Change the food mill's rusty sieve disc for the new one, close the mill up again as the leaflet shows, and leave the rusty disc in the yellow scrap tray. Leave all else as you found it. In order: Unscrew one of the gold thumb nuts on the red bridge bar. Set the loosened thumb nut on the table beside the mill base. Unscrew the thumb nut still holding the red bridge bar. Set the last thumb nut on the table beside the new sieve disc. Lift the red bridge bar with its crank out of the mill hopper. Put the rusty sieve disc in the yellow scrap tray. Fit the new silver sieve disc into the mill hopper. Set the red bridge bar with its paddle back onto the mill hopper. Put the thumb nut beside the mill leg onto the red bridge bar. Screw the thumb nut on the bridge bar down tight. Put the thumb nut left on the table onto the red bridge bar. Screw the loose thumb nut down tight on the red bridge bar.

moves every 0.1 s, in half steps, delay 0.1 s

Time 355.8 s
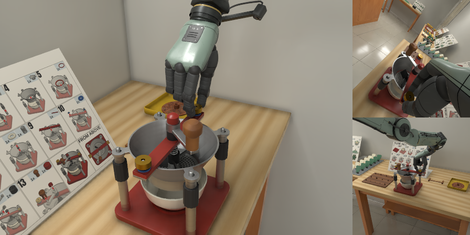C531 R509575391500600501447501415011t520535649i520579650m508553589r487549580e573491357

R500500497500528500500t500504499i500498499
R500500497500536500500t501510498i501493498m500500498r500500498
R500500500500544500500t501516496i501488496m500500496r500500496
R500500500500550500500t502516496i502488496
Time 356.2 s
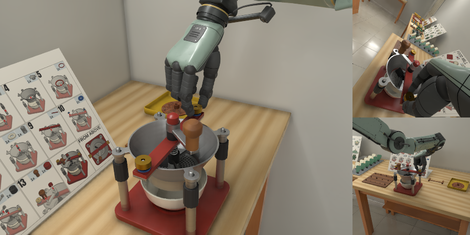C531 R509575391501600501429501429009t519536649i521577650m508553588r487549578e579504351

R500500500500554500500t503516496i502487496m500500496r500500497
R500500500500562500500m500500496r500500497
R500500500501568502500m500500496r500500497
R502500499501570502500m500500496r500500497
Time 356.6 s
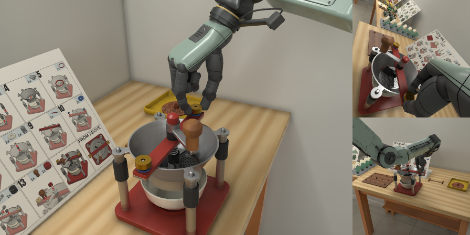C531 R509575391501600500405501467008t518538649i521576649m508553583r487549574e588517341

R502500499500570500500m500500496r500501497
R500500500500568500500
R500500500501564502500m500500497r500501497
R500500500503562500500
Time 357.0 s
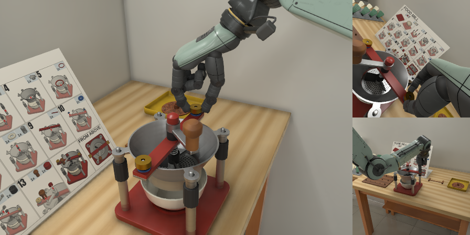C531 R509575391501600499402501520007t518538648i522577650m508553578r487550571e596527328

R500500500502562499500m500501498r500501498
R500500500500562500500
R501500502500562500500t505515496r500502499
R501500502502560499500
